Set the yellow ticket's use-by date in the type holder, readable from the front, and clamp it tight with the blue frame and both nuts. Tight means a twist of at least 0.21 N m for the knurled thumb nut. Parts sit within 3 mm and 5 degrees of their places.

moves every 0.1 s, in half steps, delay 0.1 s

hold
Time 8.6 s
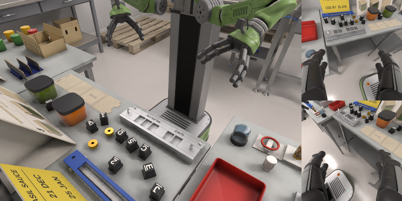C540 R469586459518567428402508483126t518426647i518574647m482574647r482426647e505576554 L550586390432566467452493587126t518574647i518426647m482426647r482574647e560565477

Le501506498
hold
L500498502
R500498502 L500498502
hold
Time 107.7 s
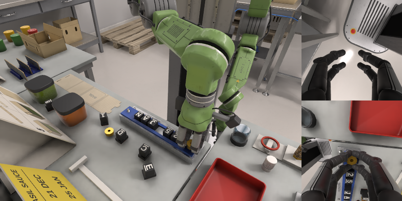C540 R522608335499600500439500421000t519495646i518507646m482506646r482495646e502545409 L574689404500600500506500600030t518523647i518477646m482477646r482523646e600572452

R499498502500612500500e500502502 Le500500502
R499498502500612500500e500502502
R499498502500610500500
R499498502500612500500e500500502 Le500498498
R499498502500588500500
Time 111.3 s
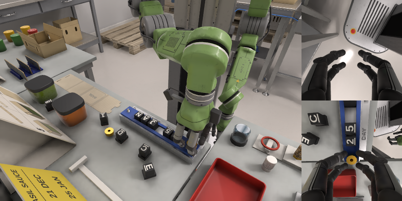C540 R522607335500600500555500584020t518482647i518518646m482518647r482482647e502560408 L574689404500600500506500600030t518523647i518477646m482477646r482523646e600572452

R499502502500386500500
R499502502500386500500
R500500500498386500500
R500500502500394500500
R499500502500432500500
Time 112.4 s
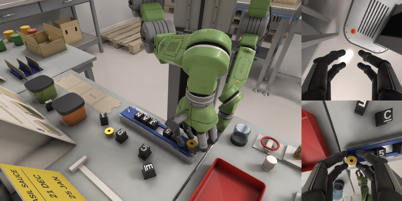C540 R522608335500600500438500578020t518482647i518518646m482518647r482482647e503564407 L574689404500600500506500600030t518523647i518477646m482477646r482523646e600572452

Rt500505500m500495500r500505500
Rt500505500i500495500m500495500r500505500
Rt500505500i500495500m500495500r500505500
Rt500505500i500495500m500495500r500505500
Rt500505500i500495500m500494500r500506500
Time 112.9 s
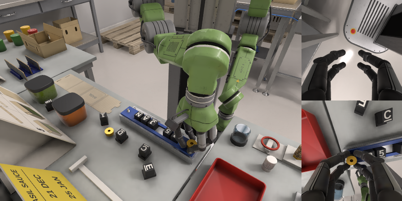C540 R522608335500600500438500578005t518490647i518511647m482511647r482489647e503564407 L574689404500600500506500600030t518523647i518477646m482477646r482523646e600572452

Rt500506500i500495500m500494500r500501500
Rt500502499i500498499m500497499r500503499
Rt500506497i500492496m500491495r500510495
Rt500510494i500485492m500484491r500518491
Rt500515493i500480490m500479489r500522489
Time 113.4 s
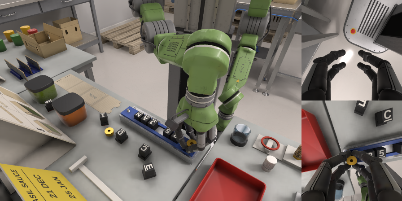C540 R522608335500600500438500578000t519494646i518507646m482506646r482493646e503564407 L574689404500600500506500600030t518523647i518477646m482477646r482523646e600572452

R499496502500508500500
R499496502500546500500m500482491
R499496502498586500500t499512494
R499496502498608500500
R498496500500612498500
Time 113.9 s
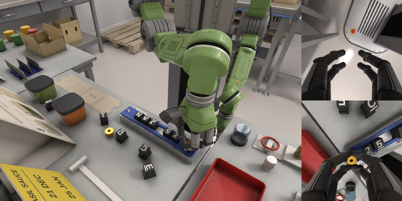C540 R522608335500600500475500597000t519495646i518506645m482503645r482497645e503563407 L574689404500600500506500600030t518523647i518477646m482477646r482523646e600572452

R498496500500612498500
R499496502500612500500
R499496502500612500500r500515492
R497496503500612500500m500484491
R497496503500612500500
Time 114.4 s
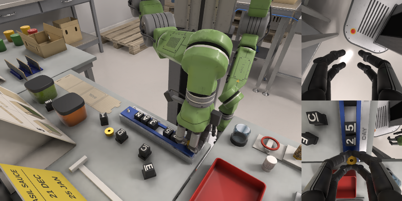C540 R522608335500600500578500563000t519495646i518506646m482503645r482497645e502558408 L574689404500600500506500600030t518523647i518477646m482477646r482523646e600572452

R497496503500612500500e500490500
R497496503500612500500
R499496504500612500500
R499496504500612500500
R499496504500612500500
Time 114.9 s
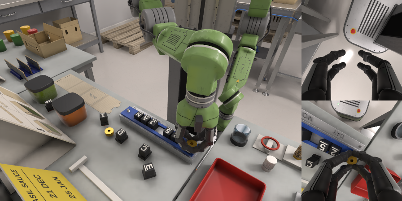C540 R522608335500600500597500475000t519495646i518507646m482504645r482498645e502555409 L574689404500600500506500600030t518523647i518477646m482477646r482523646e600572452

R499496504500612500500
R499496504500612500500
R499496504498610500500
R499496504498612500500e499490502
R499496504500612498500
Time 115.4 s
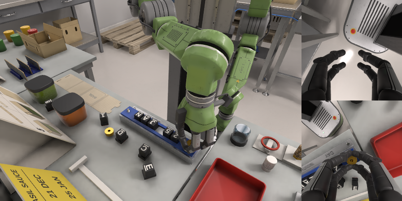C540 R522608335499600500518500402000t519495646i518507646m482504645r482498645e502550409 L574689404500600500506500600030t518523647i518477646m482477646r482523646e600572452

R499496502500612498500
R499496502500612500500
R499496504500612500500
R499496504500612500500e500486502
R499496502498612500500e500498502
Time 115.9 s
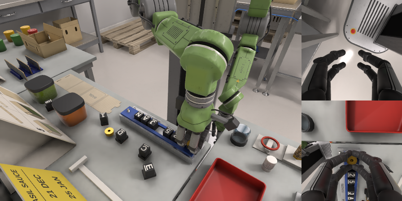C540 R522608335500600500425500434000t519495646i518507646m482503645r482498645e502545409 L574689404500600500506500600030t518523647i518477646m482477646r482523646e600572452

R499496502498612500500
R501496504500612500500e500502500 Le500498500
R500496502500612500500
R499496502500604500500
R499494502498566500500
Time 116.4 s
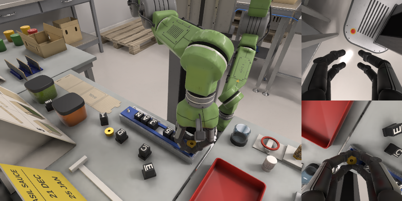C540 R522609335500600500402500520000t519495646i518506646m482503645r482497645e502545409 L574689404500600500506500600030t518523647i518477646m482477646r482523646e600572452

R499496502498524500500
hold
hold
Rt499510494i500484492m500487493r500513493
R500496502500498500500t499501498i500495497m500498498r500502498
R500494502500494500500t499491500i500507500m500511501r500490501
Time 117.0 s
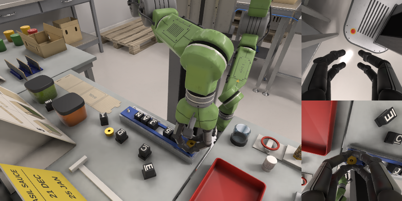C540 R522609335499600500408500538000t519494646i518506646m482503645r482497645e502543409 L574689404500600500506500600030t518523647i518477646m482477646r482523646e600572452

R499492502500486500500t499488501i500512501m500515502r500485502
R500490502500466498500t499487501i500512501m500517502r500484502e500510500 Le500498500
R499494502500442500500t500490501i500509501m500514502r500487502
R499500502500416500500t500497500i500503500m500505500r500495500
R499500502500396500500t500501500m500499500r500499500
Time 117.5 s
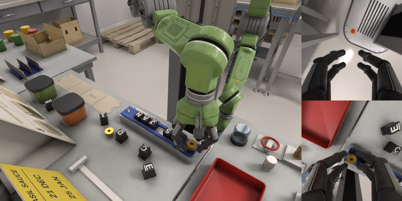C540 R522607335500600500400500506023t518480647i518519647m482520647r482480647e502545409 L574689404500600500506500600030t518523647i518477646m482477646r482523646e600571452

R499500502500388500500i500499500m500497500r500502500
R499500502500386500500
R499498502500388500500
R500498502500388500500
R500498502500386500500
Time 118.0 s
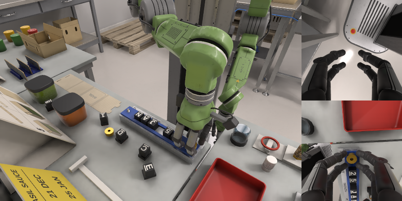C540 R522607335500600500443500418020t518482647i518518646m482518647r482481647e502549409 L574689404500600500506500600030t518523647i518477646m482477646r482523646e600571452

R499500502500386500500
R499502502500386500500
R500502500500388500500
R498502500500388500500
R499502502500386500500
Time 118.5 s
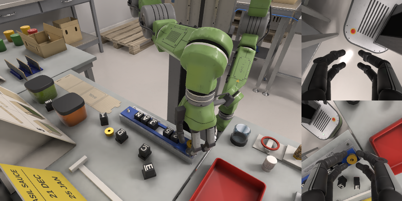C540 R522608335500600500543500410020t518482647i518518646m482518647r482482647e502553409 L574689404500600500506500600030t518523647i518477646m482477646r482523646e600571452

R499500502500386500500
R500498502500396500500
R499498502500434500500
R500500502500474500500
Re500518500
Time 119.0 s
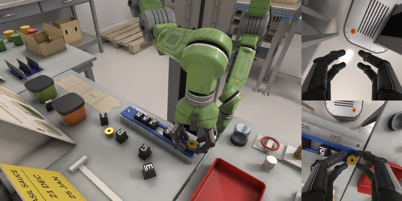C540 R522608335500600500595500470020t518482647i518518646m482518647r482482647e502556408 L574689404500600500506500600030t518523647i518477646m482477646r482523646e600571452

Re500518500
R499498502
hold
Rt500503500i500498500m500497500r500503500
Rt500505500i500495500m500495500r500505500
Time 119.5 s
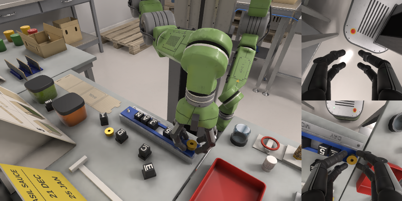C540 R522608335500600500595500470020t518482647i518518646m482518647r482482647e502557408 L574689404500600500506500600030t518523647i518477646m482477646r482523646e600571452

Rt500505500m500495500r500505500
Rt500505500i500495500m500495500r500506500
Rt500505500i500495500m500495500r500506500
Rt500505500i500495500m500495500r500506500
Rt500505500i500495500m500494500r500506500
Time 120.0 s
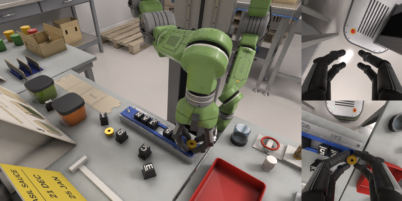C540 R522608335500600500595500470005t518490647i518511647m482511647r482489647e502557408 L574689404500600500506500600030t518523647i518477646m482477646r482523646e600571452

Rt500505500i500495500m500500499r500501499
Rt500505500i500495500
Rt500503498i500496498m500494497r500506497
Rt500507496i500490495m500486495r500514495
Rt500509495i500486493m500482493r500517493
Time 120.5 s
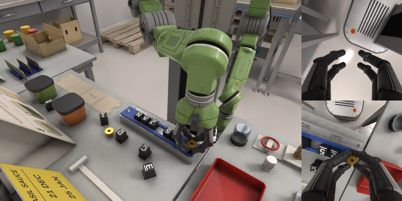C540 R522608335500600500595500470000t519494647i518508647m482510646r482491646e502557408 L574689404500600500506500600030t518523647i518477646m482477646r482523646e600571452

R499498502498508500500
R499498502498544500500i500486493m500485493r500514493
R499498502500584500500i500489494m500487494r500513494
R499498502500604500500t499507497i500488494m500487494r500513494e500486500
R499498502500608500500t499508496i500487493m500486493r500515493
